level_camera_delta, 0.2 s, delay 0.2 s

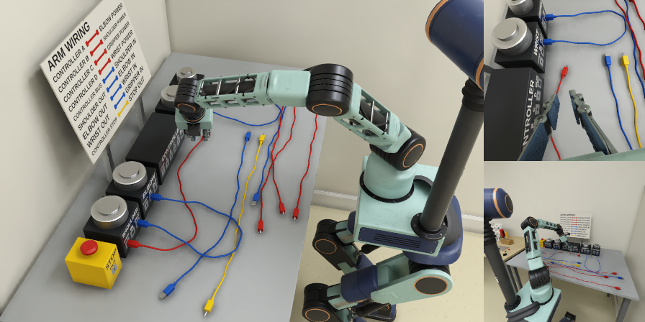R -130 963 1138, 0 87 50, 100 0 0, 25. Base. Camera 1055, 0 68 73, 100 0 0

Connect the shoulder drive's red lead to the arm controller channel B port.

R512520576501534500500
